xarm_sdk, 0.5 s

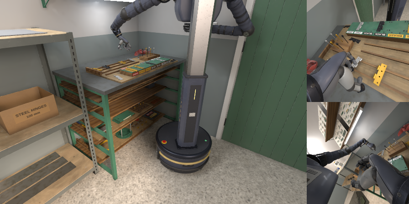R 236 -7 1221, -75 66 9, 66 75 -1, 45, tips 15 17 124, 21 77 125, 4 77 125, -12 78 122, -27 80 109. L 411 550 979, -23 13 -96, -13 98 17, 29, tips 16 -17 107, 16 -77 108, 7 -44 74, -10 -40 66, -21 -39 60. Base. Camera -1298 386 1314, 88 -6 -46, -7 -100 1
right.set_servo_cartesian([235.7, -6.6, 1220.7, -7.7, -84.6, -33.5])
right.set_gripper_position(400)
right.move_thumb(15.1, 16.6, 124.3)
right.move_index(21.0, 76.9, 125.5)
right.move_middle(4.0, 76.7, 125.2)
right.move_ring(-12.4, 77.6, 121.7)
right.move_little(-27.3, 79.8, 109.4)
left.set_servo_cartesian([410.9, 550.4, 978.8, 170.3, -12.2, -170.6])
left.set_gripper_position(253)
left.move_thumb(16.1, -16.7, 106.6)
left.move_index(16.4, -76.8, 108.0)
left.move_middle(6.6, -43.7, 74.1)
left.move_ring(-9.5, -39.8, 66.3)
left.move_little(-21.0, -38.8, 59.7)
base.move(0.0, 0.0, 0.0)

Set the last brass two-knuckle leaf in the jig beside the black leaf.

right.set_servo_cartesian([235.2, -6.6, 1220.8, -7.2, -84.6, -33.9])
right.set_gripper_position(401)
right.move_thumb(15.1, 15.8, 124.4)
right.move_index(21.0, 77.7, 125.6)
right.move_middle(4.1, 76.4, 125.2)
right.move_ring(-12.5, 77.4, 121.7)
right.move_little(-27.3, 79.6, 109.4)
left.set_servo_cartesian([357.9, 583.4, 925.9, 178.9, -5.6, -139.7])
left.move_thumb(16.1, -16.5, 106.6)
left.move_middle(6.6, -43.7, 74.2)
left.move_ring(-9.6, -39.8, 66.4)
left.move_little(-20.7, -38.7, 59.7)
